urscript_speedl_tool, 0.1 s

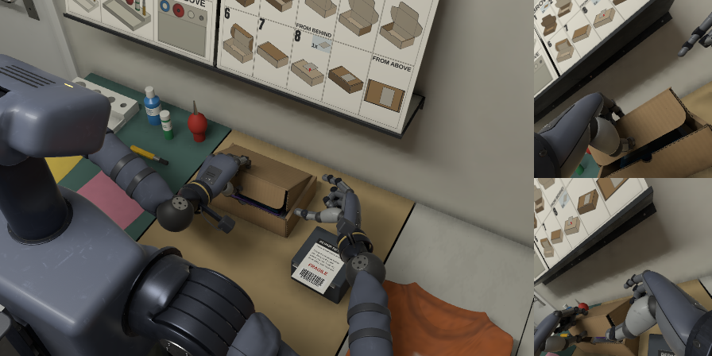R 79 963 775, -72 29 63, 61 -15 78, 58, tips 15 -3 124, 15 96 125, 6 44 74, -10 40 66, -21 39 59. L -75 1008 867, 37 77 52, -38 63 -67, 24, tips 15 -19 125, 15 -74 125, 6 -43 74, -10 -40 66, -21 -39 59. Base. Camera 1135, -2 76 65, 100 2 0

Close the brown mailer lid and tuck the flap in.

speedl(in_tool([0.000, 0.000, 0.000, 0.00, 0.00, 0.00]), a=5) # right
rq_move(101) # right
set_thumb([0.000, 0.000, 0.000]) # right
set_index([0.000, 0.000, 0.000]) # right
set_middle([0.000, 0.000, 0.000]) # right
set_ring([0.000, 0.000, 0.000]) # right
set_little([0.000, 0.000, 0.000]) # right
speedl(in_tool([0.000, 0.000, 0.000, 0.00, 0.00, 0.00]), a=5) # left
rq_move(192) # left
set_thumb([0.000, 0.000, 0.000]) # left
set_index([0.000, 0.000, 0.000]) # left
set_middle([0.000, 0.000, 0.000]) # left
set_ring([0.000, 0.000, 0.000]) # left
set_little([0.000, 0.000, 0.000]) # left
set_base([0.000, 0.000, 0.00])
